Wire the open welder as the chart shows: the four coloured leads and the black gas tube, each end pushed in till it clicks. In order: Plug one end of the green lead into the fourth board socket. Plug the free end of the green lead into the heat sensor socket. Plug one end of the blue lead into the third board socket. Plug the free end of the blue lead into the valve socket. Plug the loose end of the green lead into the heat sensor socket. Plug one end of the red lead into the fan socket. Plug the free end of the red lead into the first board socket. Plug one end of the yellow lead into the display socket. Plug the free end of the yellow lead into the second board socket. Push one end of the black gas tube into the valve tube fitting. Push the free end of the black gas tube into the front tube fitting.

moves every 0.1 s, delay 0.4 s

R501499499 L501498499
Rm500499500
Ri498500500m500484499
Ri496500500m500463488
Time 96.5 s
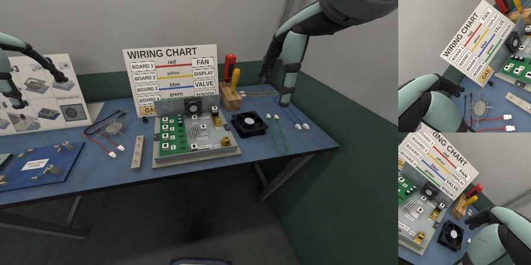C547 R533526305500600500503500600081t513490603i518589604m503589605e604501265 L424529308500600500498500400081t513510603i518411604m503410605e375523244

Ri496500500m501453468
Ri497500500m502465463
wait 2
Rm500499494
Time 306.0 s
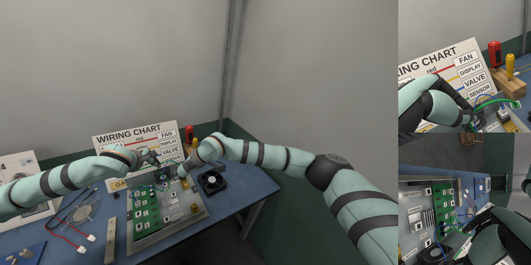C535 R484605336471580553425515435034t513507605i513571605m506537562e580562302 L461597338544588520541500409000t513468606i514456606m505462553e385571276

R502493502505485493500
R502493502505485493500
R502492501505485493500
R501492501505485493500
R502492501505485493500
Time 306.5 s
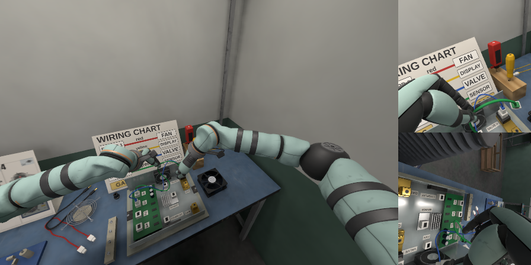C535 R485602337467579551449530419034t513507605i513571605m506537562e574555304 L461597338544588520541500409000t513468606i514456606m505462553e385571276

R502492501505486493500
R502493502505486493500
R502493502505486493500
R502493501504488494500
R502494500503490496500
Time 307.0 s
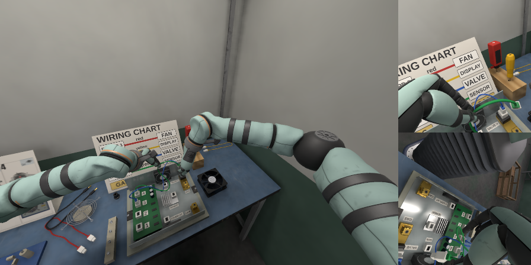C535 R485599339463579548479543412034t513507605i513571605m506537562e568548305 L461597338544588520541500409000t513468606i514456606m505462553e385571276

R502497499502495498500
hold
hold
R499502501t500501500
R497506504500500501500t500506500i500495500m500500499
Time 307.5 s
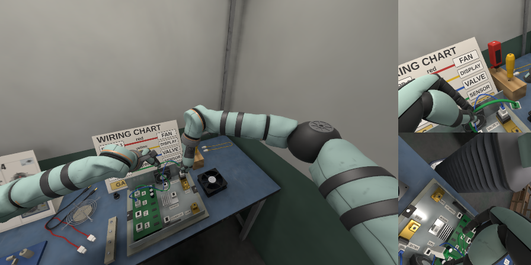C535 R486596340460580545501550413034t513507605i513571605m506537562e563542305 L461597338544588520541500409000t513468606i514456606m505462553e385571276

R495510505499499501500t500502500i500498500m499500500 L501499499
R495513506499499501500t500503500i500497500
R495512506t500512499i501489499m500500499
R496510505500500501500t500504500i500495500m501500500
R496508503t500504500i500496500
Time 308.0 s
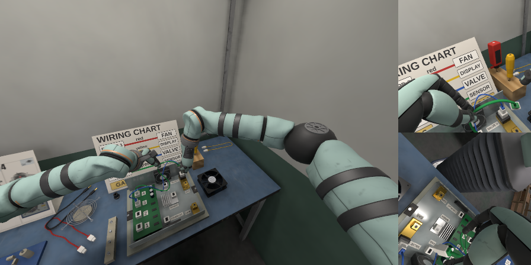C535 R484599341460580545501549413029t513510605i513568605m505537562e560545305 L461597338544588520541500409000t513468606i514456606m505462553e385572276

R497507503t500505499i500495499
R497506502t501514497i502486497m500500498
R498504502t500499500i500499500m499500500
R499502501t500506499i500494499m499500499
Rt499495501i499507501m500500501
